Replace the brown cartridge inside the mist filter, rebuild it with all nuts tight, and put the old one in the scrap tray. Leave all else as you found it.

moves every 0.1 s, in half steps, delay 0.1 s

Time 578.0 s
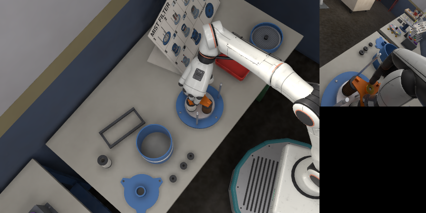C571 R510827368499600500450500413015t522541677i522592679m509561597r486558586l469557577e588739324

Rm500499505l501499506
Rm500499505r500498504l500500503
Rt500501500r500501502l500500502
Rm500501502r500501502
Rm500501502r500501502
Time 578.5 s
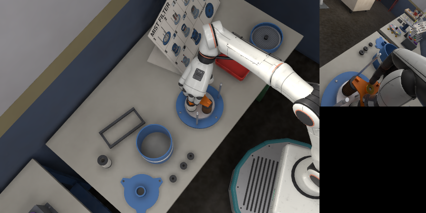C571 R510827368499600500450500413014t522541677i522592679m509561604r486556592l469556584e588739324

hold
Rm499501501
hold
R502498499500508500500
R502498499500524500500
R501498498500536500500
R502498499501538502500
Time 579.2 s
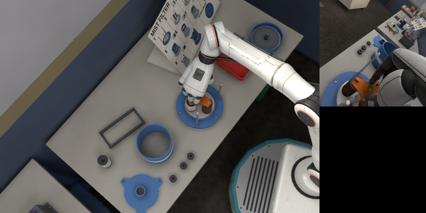C571 R510827368500600500440500420014t522542677i522592679m509562605r486557593l469556584e590737322

R502496499501538502500
R502496499501538502500
R501498498502538501500
R502498499502538501500
R501496496501538502500
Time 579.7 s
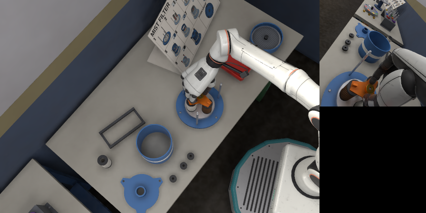C571 R510827368501600501415501447014t522542677i522592679m509562605r486557593l469556584e597732314

R503496497501538502500
R502498499501538502500
R501498498501538502500
R501498498502538501500
R502498499502536501500
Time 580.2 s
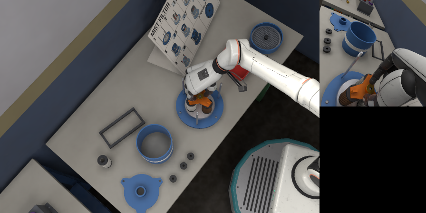C571 R509827368500600500402500481014t522542677i522592679m509562605r486557593l469556584e604728306

R502498499502534501500
R501496498502520501500
R501496498502506501500
R500498500
hold
